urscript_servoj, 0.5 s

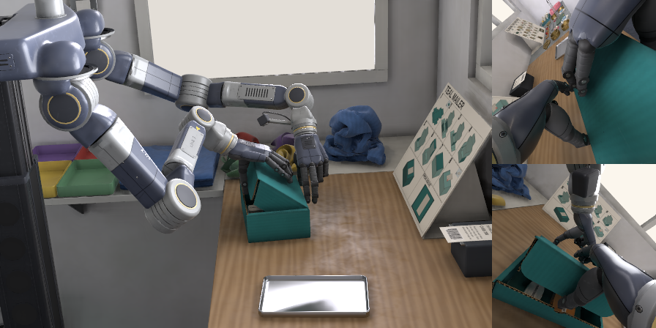R joints 4 40 -72 94 -10 -88 70, 494 50 103, 25 -1 -97, 97 -1 25, 96, tips 15 -8 123, 21 103 125, 4 104 126, -13 104 122, -28 101 104. L joints 17 64 -65 45 89 -72 -70, 595 60 71, 0 0 -100, -6 100 0, 96, tips 16 9 123, 24 -107 123, 7 -106 125, -10 -40 66, -21 -39 59. Torso joints 621. Base. Camera 340 -1722 810, 6 94 -34, 99 -8 -6
servoj([0.0723, 0.6964, -1.2644, 1.6402, -0.1809, -1.5341, 1.2153]) # right
rq_move(0) # right
set_thumb([0.015, -0.008, 0.123]) # right
set_index([0.021, 0.103, 0.125]) # right
set_middle([0.004, 0.104, 0.126]) # right
set_ring([-0.013, 0.104, 0.122]) # right
set_little([-0.028, 0.101, 0.104]) # right
servoj([0.2966, 1.1149, -1.1317, 0.7830, 1.5505, -1.2629, -1.2261]) # left
rq_move(0) # left
set_thumb([0.016, 0.009, 0.123]) # left
set_index([0.024, -0.107, 0.123]) # left
set_middle([0.007, -0.106, 0.125]) # left
set_ring([-0.010, -0.040, 0.066]) # left
set_little([-0.021, -0.039, 0.059]) # left
set_torso([0.621])
set_base([0.000, 0.000, 0.0000])

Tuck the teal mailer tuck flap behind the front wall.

servoj([0.0542, 0.7126, -1.2150, 1.6097, -0.1007, -1.5407, 1.1894]) # right
rq_move(6) # right
set_thumb([0.016, -0.005, 0.124]) # right
set_index([0.021, 0.104, 0.125]) # right
set_ring([-0.013, 0.103, 0.122]) # right
set_little([-0.028, 0.102, 0.103]) # right
servoj([0.2977, 1.1143, -1.1330, 0.7863, 1.5493, -1.2627, -1.2212]) # left
set_thumb([0.019, 0.008, 0.123]) # left
set_index([0.024, -0.106, 0.124]) # left
set_base([0.000, 0.000, -0.0001])
